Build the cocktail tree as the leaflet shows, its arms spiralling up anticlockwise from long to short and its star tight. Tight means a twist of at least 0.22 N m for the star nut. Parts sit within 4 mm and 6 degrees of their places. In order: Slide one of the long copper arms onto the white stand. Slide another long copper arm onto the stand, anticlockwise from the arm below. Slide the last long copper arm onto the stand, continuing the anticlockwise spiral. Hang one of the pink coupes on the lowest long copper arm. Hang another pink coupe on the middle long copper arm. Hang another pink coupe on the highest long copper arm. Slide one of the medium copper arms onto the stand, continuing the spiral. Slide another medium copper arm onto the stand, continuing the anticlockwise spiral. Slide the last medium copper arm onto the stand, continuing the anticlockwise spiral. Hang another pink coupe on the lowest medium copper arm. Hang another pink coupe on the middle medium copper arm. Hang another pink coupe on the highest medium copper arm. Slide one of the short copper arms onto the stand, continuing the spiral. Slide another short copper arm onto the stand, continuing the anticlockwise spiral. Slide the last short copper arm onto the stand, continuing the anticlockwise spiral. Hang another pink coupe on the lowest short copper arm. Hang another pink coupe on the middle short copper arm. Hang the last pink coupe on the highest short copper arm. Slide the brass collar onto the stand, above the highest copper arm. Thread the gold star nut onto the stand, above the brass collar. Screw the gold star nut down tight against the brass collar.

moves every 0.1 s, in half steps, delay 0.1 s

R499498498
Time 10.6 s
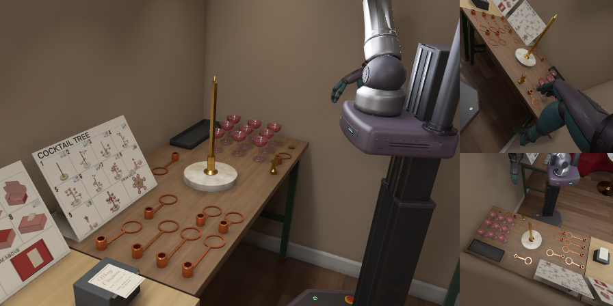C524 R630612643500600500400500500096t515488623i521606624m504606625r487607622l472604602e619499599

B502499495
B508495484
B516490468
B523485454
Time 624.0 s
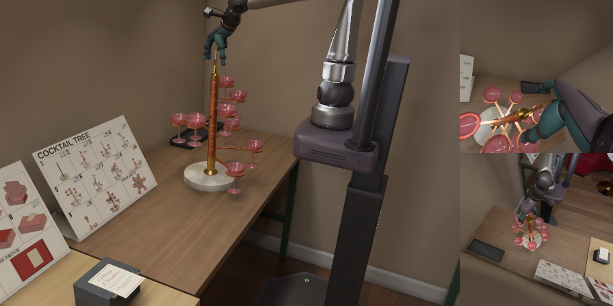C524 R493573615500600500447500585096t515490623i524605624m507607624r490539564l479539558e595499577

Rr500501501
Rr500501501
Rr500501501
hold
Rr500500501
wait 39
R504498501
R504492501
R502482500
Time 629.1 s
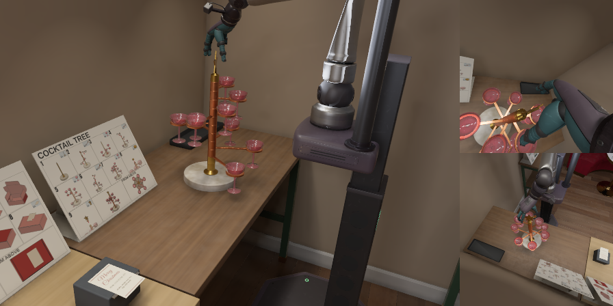C524 R493567615500600500447500585096t515488623i524605624m507606625r490540566l479539559e595499571

R500414477e496502445
R498416458e496504443
R499432434498502500500e500504444
R499452415e506504460
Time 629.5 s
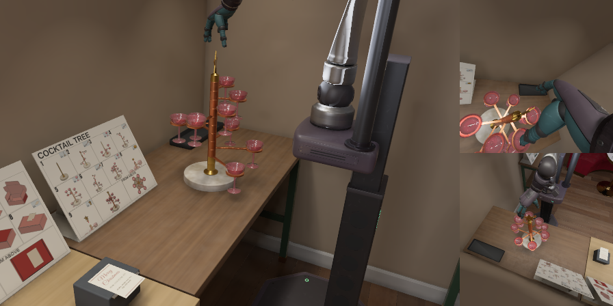C524 R493555612500600500447500585096t515488623i524605624m507606625r490540566l479539559e595499563

R500472403500504500500e513502481
R499484399e516500502
R499490399500504500500e511498513
R499492401e504498516
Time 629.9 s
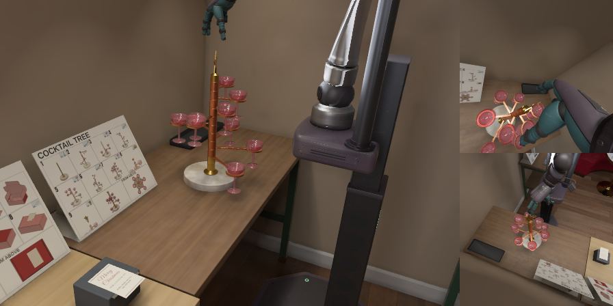C524 R492548594500600500448500586096t515488623i524605624m507606625r490540566l479539559e597500559

R499492401e497498514
R497490400500502500500e491500502
R498490404e489502487
R500492413498504500500e488504476
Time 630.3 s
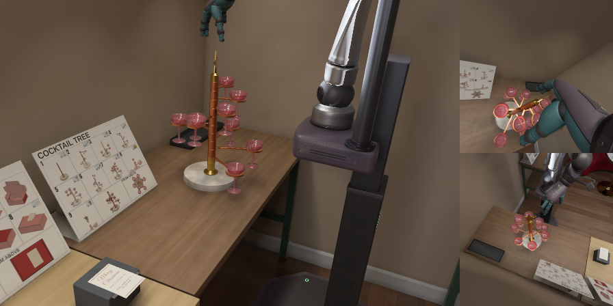C524 R491547579500600500449500586096t515488623i524605624m507606625r490540566l479539559e596500560

R500494428e489504470
R500496442e488504474
R498498460e490504483
R498498475500500500500e492502492
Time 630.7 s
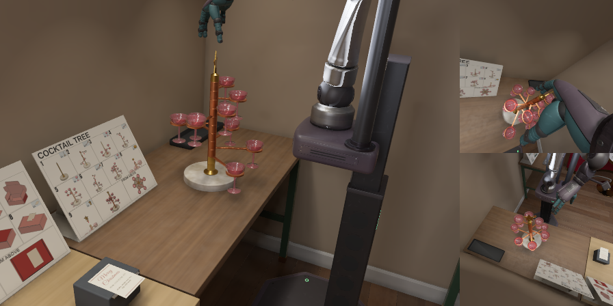C524 R490546565500600499451501587096t515488623i524605624m507606625r490540566l479539559e594500555

R499498487
hold
hold
hold
